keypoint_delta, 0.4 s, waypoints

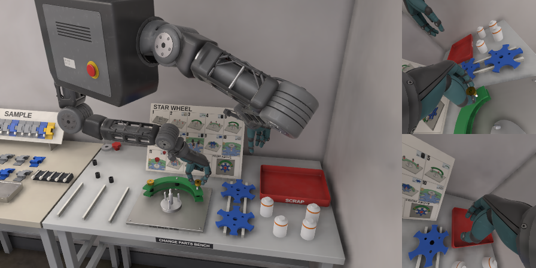R 202 649 1103, 0 100 0, 60 0 80, 40, tips 15 19 125, 24 74 125, 6 74 125, -10 40 66. L -13 773 1059, 0 100 1, -98 0 -21, 20, tips 15 -27 124, 24 -62 125, 6 -63 125, -10 -43 56. Base. Camera 860, 0 48 88, 100 0 0

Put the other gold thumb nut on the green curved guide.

R500500500t500500500i500500500m500501500r500500500 L498501502516501500488501494t502490498i498508497m500503499r500501500 B500500500
